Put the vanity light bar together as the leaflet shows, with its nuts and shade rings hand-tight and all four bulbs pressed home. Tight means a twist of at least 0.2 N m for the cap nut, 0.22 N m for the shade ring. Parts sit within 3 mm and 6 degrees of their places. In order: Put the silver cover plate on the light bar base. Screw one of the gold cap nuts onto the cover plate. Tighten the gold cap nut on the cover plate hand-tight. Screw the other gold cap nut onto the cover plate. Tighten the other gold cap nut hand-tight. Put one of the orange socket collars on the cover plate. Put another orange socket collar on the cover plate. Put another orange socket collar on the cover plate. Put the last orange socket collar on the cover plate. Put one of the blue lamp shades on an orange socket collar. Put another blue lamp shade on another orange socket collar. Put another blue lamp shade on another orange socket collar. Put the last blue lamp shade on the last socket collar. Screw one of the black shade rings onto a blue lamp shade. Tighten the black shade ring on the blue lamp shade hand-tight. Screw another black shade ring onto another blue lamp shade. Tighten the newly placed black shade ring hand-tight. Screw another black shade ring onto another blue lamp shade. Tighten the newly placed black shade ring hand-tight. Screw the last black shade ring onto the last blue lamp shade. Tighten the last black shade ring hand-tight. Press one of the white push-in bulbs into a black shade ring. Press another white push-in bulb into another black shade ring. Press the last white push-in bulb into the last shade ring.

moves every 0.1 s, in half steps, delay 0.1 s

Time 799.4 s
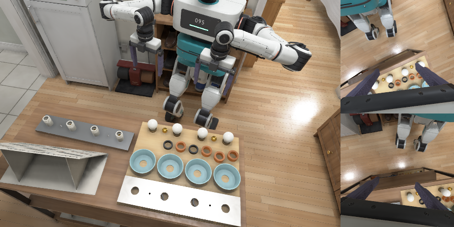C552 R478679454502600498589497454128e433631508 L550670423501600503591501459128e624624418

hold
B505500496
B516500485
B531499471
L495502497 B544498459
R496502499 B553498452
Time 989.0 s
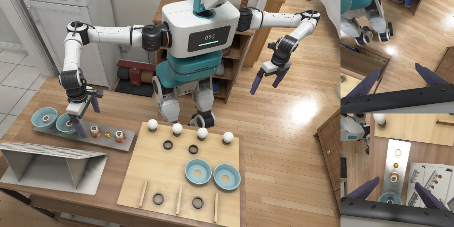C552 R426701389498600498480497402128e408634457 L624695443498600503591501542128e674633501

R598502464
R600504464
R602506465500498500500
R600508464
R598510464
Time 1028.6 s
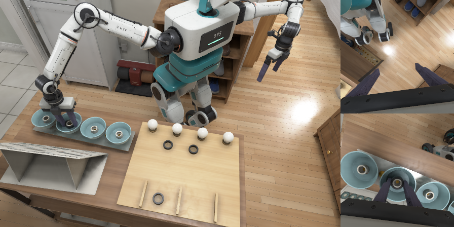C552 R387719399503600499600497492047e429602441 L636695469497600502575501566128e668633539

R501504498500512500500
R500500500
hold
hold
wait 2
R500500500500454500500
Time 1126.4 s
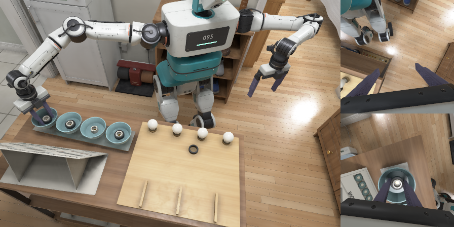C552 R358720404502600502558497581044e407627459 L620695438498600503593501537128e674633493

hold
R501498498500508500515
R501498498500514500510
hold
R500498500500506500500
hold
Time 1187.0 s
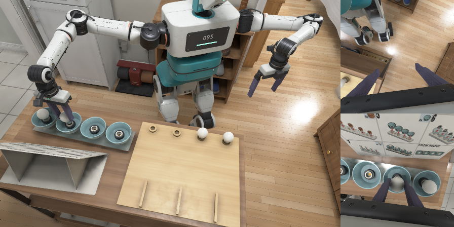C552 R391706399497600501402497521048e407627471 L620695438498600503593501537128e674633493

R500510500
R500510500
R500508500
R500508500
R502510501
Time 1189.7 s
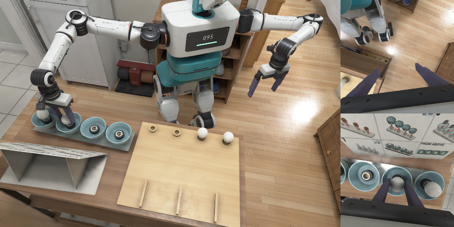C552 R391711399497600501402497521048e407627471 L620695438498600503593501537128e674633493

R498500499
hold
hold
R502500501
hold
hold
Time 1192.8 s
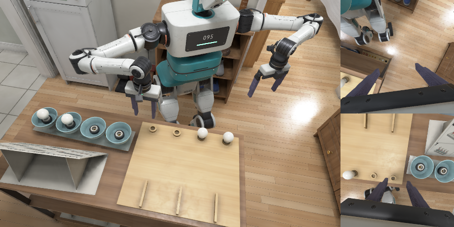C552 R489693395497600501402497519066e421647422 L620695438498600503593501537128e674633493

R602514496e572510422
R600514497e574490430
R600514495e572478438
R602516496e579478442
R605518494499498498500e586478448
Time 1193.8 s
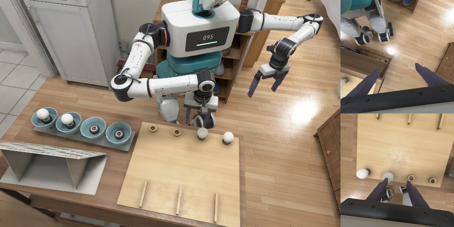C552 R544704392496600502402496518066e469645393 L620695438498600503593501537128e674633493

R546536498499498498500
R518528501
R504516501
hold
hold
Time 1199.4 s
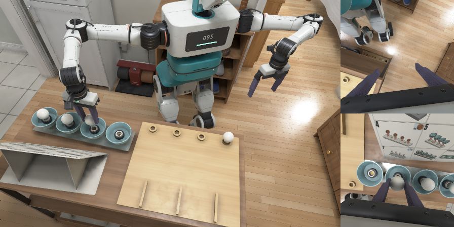C552 R421702393498600501402497521048e406633466 L620695438498600503593501537128e674633493

hold
R500500500
hold
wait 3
Re499506502
R499502502
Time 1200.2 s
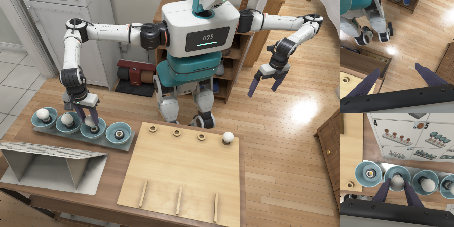C552 R421703393497600501402497521048e406634466 L620695438498600503593501537128e674633493

R498504501
R498508499
R500510500
R500510500
R499510502
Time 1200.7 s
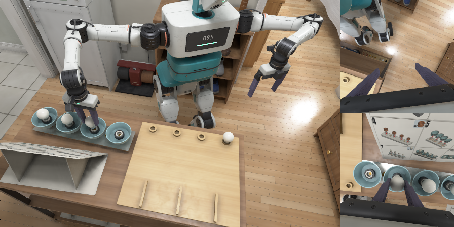C552 R421705393497600501402497521048e406634467 L620695438498600503593501537128e674633493

R500510500
R501510498
R502510501
R502510501
R500510500
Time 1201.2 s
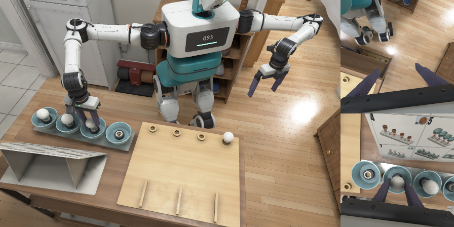C552 R421708393497600501402497521048e406634466 L620695438498600503593501537128e674633493

R500510500
R499510502
R499508502
R500508500
R500508500
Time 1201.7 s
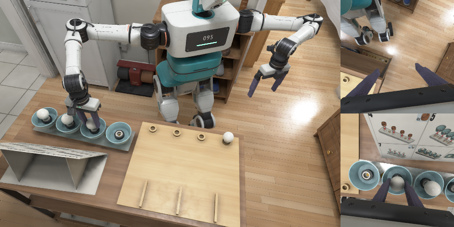C552 R421711393497600501402497521048e406634467 L620695438498600503593501537128e674633493

R500506500
R500506500
R499508502
hold
R500500500
hold
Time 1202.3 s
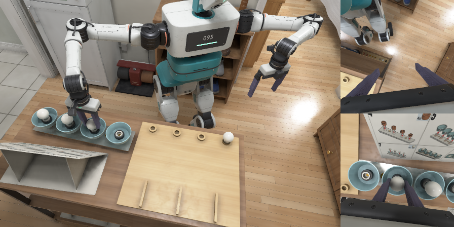C552 R421711393497600501402497521048e406633466 L620695438498600503593501537128e674634493

hold
hold
hold
hold
hold
R500498500
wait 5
R500500500500500500518
hold
R500502500
hold
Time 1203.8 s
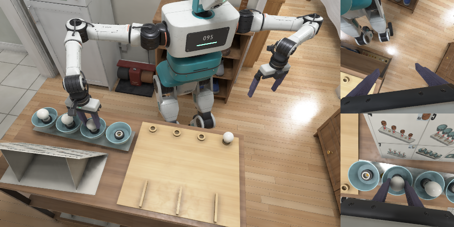C552 R421711393497600501402497521062e406633466 L620695438498600503593501537128e674633493

hold
hold
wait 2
R502474501
R504446501
R506422502
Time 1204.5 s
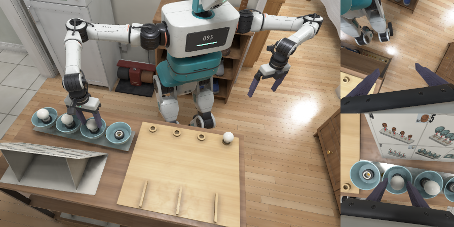C552 R422705393497600501402497521066e406633467 L620695438498600503593501537128e674633493

R510408501
R519404499
R529412499
R544444499
R559476497
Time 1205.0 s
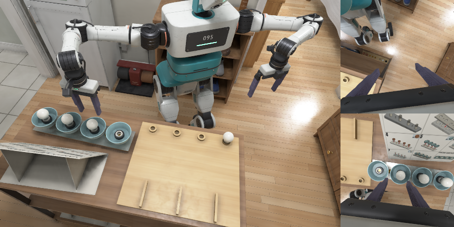C552 R428683393497600501402497521066e406633462 L620695438498600503593501537128e674633493

R580500496
R596512498
R599516499
R599516499501498498500
R602516498
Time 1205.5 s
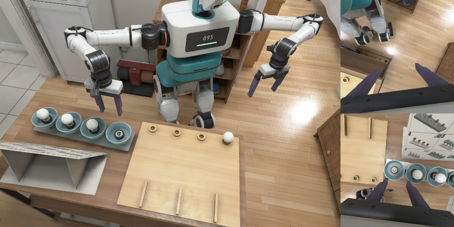C552 R454685392497600501402497520066e408635450 L620695438498600503593501537128e674633493

R604516496
R604516496
R602518496
R602518496501498498500e547518415
R605516494
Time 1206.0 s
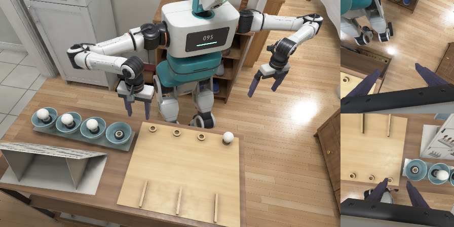C552 R482690391497600502402497519066e418641426 L620695438498600503593501537128e674633493

R605514492
R605516492
R603514494e571498432
R600514497e571484442
R600512497498498499500e578490446
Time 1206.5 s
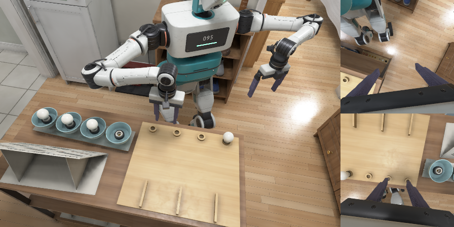C552 R511694390497600502402497519066e439643405 L620695438498600503593501537128e674634493

R600516497e585486450
R600520497e585488458
R600518495e586498464
R603520494
R605522494
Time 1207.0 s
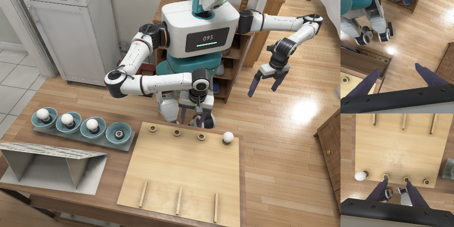C552 R540699388496600501402496518066e464642393 L620695438498600503593501537128e674634493

R604520496501498498500
R600520497
R600522497
R600522495
R592522495
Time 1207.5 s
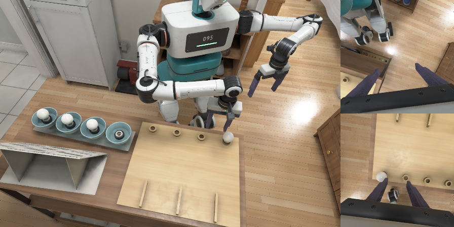C552 R568705388496600502402496518066e492643392 L620695438498600503593501537128e674634493

R580524496
R555522496
R528518497499498498500
R509510498
hold
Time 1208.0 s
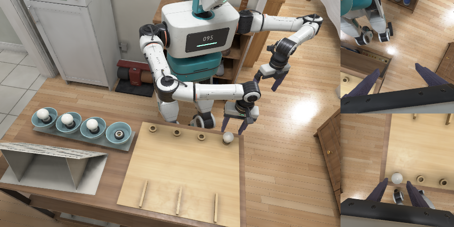C552 R581710387497600502401497517066e505645394 L620695438498600503593501537128e674634493

hold
hold
hold
R501526498
R502552499
R502560501
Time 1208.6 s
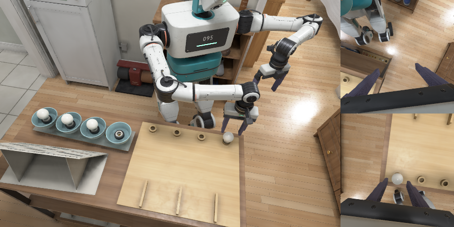C552 R581714387497600502401497517066e504648394 L620695438498600503593501537128e674634493

R498554499
R498538499
R501522498498500499460
R500510500500500500460
R500504500500500500460
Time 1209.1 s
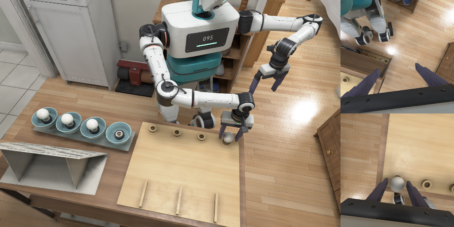C552 R581724387497600501401497517066e504652395 L620695438498600503593501537128e674634493

R500500500500500500460
R500500500500500500490
R500500500500500500490
R500500500500500500490
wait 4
R500480500
R496460501
R481454501
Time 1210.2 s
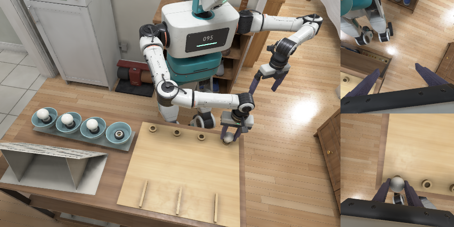C552 R581721387497600501401497517048e504650394 L620695438498600503593501537128e674634493

R463456499
R434462499500502500500
R409470501
R399476501
R397480500
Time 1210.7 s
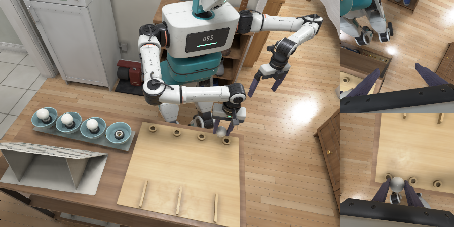C552 R564711387498600500402498518048e484646391 L620695438498600503593501537128e674634493

R395484500
R395486498501502502500
R395488500
R394488501
R395488500
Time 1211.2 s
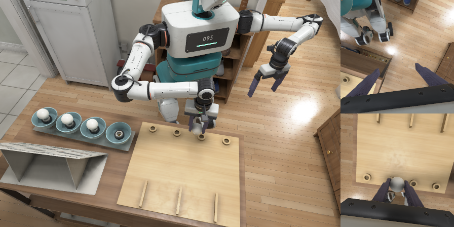C552 R535707387498600500402498519048e456645396 L620695438498600503593501537128e674634493

R395490500
R395492500502502501500
R393492499
R393490497e421484564
R396488496
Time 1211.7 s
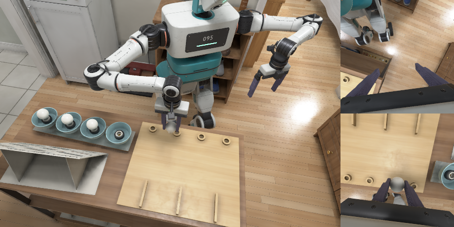C552 R505704386498600501402498519048e430643412 L620695438498600503593501537128e674634493

R395488498
R394490501501502502500
R392490501
R390492500
R392496503
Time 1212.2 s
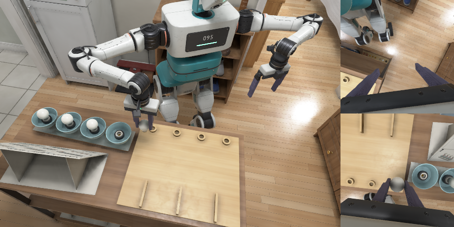C552 R476701386498600502402498520048e414640434 L620695438498600503593501537128e674634493

R400500503
R415504501499502502500
R434506501
R463510501
R486514498
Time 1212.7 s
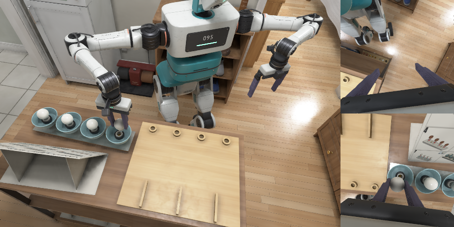C552 R454702387498600502402497521048e408638448 L620695438498600503593501537128e674634493

R497510497
R500504500
hold
hold
hold
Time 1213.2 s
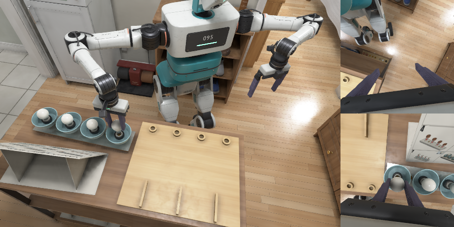C552 R452704387497600501402497521048e408637449 L620695438498600503593501537128e674634493

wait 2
R499500498
R498500493
R498502493
R499504498
R500508500
R502510501
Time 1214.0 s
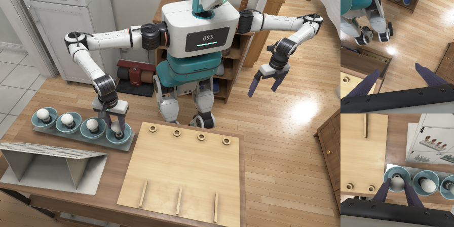C552 R451704386497600502402497521048e408638448 L620695438498600503593501537128e674634493

R502510501
R500508500
R500508500
R500510500
R500510500
